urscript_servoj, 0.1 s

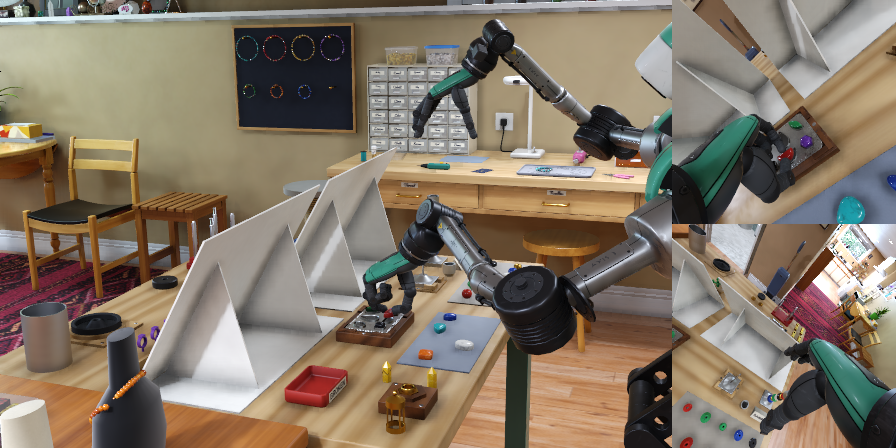R joints 88 54 -43 99 -113 100 -148, 539 -286 326, 0 0 -100, 100 0 0, 96, tips 15 -12 123, 21 106 124, 4 106 125, -13 107 122, -28 104 102. L joints 62 27 -62 97 32 -79 51, 571 43 35, 0 1 -100, -99 12 0, 3, tips 18 -33 107, 18 -57 108, 7 -45 62, -10 -43 56, -22 -42 51. Torso joints 254. Base. Camera 149 1463 583, 33 -91 -24, -94 -34 -3
servoj([1.5427, 0.9511, -0.7589, 1.7340, -1.9790, 1.7540, -2.5800]) # right
rq_move(0) # right
set_thumb([0.015, -0.012, 0.123]) # right
set_index([0.021, 0.106, 0.124]) # right
set_middle([0.004, 0.106, 0.125]) # right
set_ring([-0.013, 0.107, 0.122]) # right
set_little([-0.028, 0.104, 0.102]) # right
servoj([1.0803, 0.4795, -1.0741, 1.6858, 0.5530, -1.3807, 0.8881]) # left
rq_move(248) # left
set_thumb([0.018, -0.033, 0.107]) # left
set_index([0.018, -0.057, 0.108]) # left
set_middle([0.007, -0.045, 0.062]) # left
set_ring([-0.010, -0.043, 0.056]) # left
set_little([-0.022, -0.042, 0.051]) # left
set_torso([0.254])
set_base([0.000, 0.000, 0.0000])

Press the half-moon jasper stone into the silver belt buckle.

servoj([1.0783, 0.4770, -1.0756, 1.6805, 0.5487, -1.3789, 0.8911]) # left
rq_move(255) # left
set_thumb([0.017, -0.041, 0.102]) # left
set_index([0.020, -0.049, 0.104]) # left
set_ring([-0.011, -0.043, 0.056]) # left
set_little([-0.021, -0.041, 0.051]) # left
set_base([0.000, 0.000, 0.0001])
